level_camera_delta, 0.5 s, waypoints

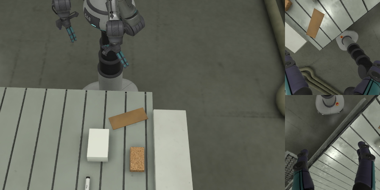R -263 1145 1108, 0 100 0, 71 0 -70, 83, tips 0 -50 96, 8 49 97, -8 49 97. L -42 1126 963, 0 100 0, -71 0 70, 83, tips 0 71 81, 8 -71 82, -8 -71 82. Camera 1447, 6 82 57, 100 -7 0

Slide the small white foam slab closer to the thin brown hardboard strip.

R503507487491512495489t500509500i500491500m500491500 L495509482497520500500t500493505i500506505m500506505
